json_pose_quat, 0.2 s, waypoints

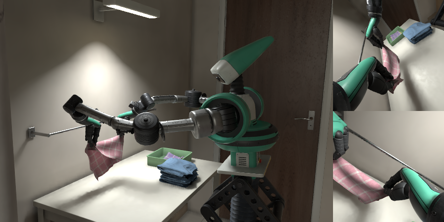R 582 99 1068, 16 15 -98, 99 -5 16, 0, tips 16 41 124, 22 51 126, 7 50 126, -12 47 122, -28 49 109. L 590 294 1066, 4 -7 -100, -1 100 -7, 0, tips 15 -30 124, 21 -44 123, 4 -46 125, -13 -47 122, -27 -49 109. Base. Camera -242 1321 1414, 42 -90 -15, -91 -42 1
{"right": {"position": [0.582, 0.099, 1.068], "rotation": [0.003, 0.717, 0.688, 0.110], "gripper": 0.000, "thumb": [0.016, 0.041, 0.124], "index": [0.022, 0.051, 0.126], "middle": [0.007, 0.050, 0.126], "ring": [-0.012, 0.047, 0.122], "little": [-0.028, 0.049, 0.109]}, "left": {"position": [0.590, 0.294, 1.066], "rotation": [0.022, -0.006, 0.999, -0.035], "gripper": 0.000, "thumb": [0.015, -0.030, 0.124], "index": [0.021, -0.044, 0.123], "middle": [0.004, -0.046, 0.125], "ring": [-0.013, -0.047, 0.122], "little": [-0.027, -0.049, 0.109]}, "base": [0.000, 0.000, 0.000]}

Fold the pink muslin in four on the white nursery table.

{"right": {"position": [0.581, 0.099, 1.068], "rotation": [0.005, 0.718, 0.688, 0.106], "thumb": [0.020, 0.079, 0.102], "index": [0.019, 0.029, 0.114], "middle": [0.005, 0.038, 0.119]}, "left": {"rotation": [0.023, -0.004, 0.999, -0.036], "thumb": [0.016, -0.043, 0.120], "index": [0.020, -0.040, 0.122], "middle": [0.005, -0.043, 0.123], "ring": [-0.013, -0.048, 0.122], "little": [-0.027, -0.050, 0.109]}, "base": [0.000, -0.001, 0.000]}
